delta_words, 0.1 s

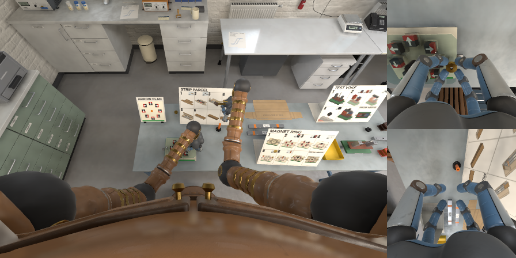R 236 870 527, -1 100 0, 71 0 71, 46, tips 0 -32 179, 32 0 179, 0 33 179, -32 0 179. L 2 1038 388, 0 100 0, 71 -1 70, 29, tips 0 25 179, 24 0 179, 0 -24 179, -24 0 179. Base. Head 0 63. Camera 1106, 0 89 45, 100 0 0

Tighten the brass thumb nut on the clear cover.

R right 0i500500500m500500499r500500500 L right 0 close 3t500497500i498500499m500499499r501500499 B500500500
